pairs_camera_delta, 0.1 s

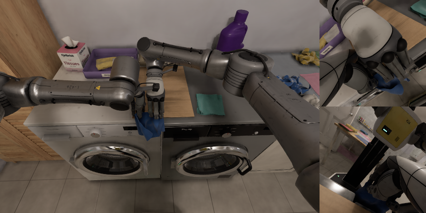R -4 32 625, 0 87 49, 1 49 -87, 0, tips 18 45 132, 24 60 135, 6 61 135, -12 57 131. L -80 33 626, 0 87 49, 0 49 -87, 0, tips 18 -46 132, 25 -61 135, 6 -62 135, -11 -58 131. Base. Head 0 49. Camera 551, 0 -66 -75

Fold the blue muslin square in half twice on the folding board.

R: position x=+0 y=-1 z=+1 rotation rx=-0.1 ry=+0.0 rz=+0.0 thumb thumb_x=+1 thumb_y=+15 thumb_z=-6 index index_x=-2 index_y=-9 index_z=-3 middle middle_x=+0 middle_y=-5 middle_z=-3 ring ring_x=+0 ring_y=+0 ring_z=+0 | L: position x=+0 y=-1 z=+1 rotation rx=-0.2 ry=+0.0 rz=+0.0 thumb thumb_x=+1 thumb_y=-13 thumb_z=-5 index index_x=-2 index_y=+9 index_z=-3 middle middle_x=+0 middle_y=+5 middle_z=-3 ring ring_x=+0 ring_y=+0 ring_z=-1 | base forward=+20 left=+0 turn_left=+0.0
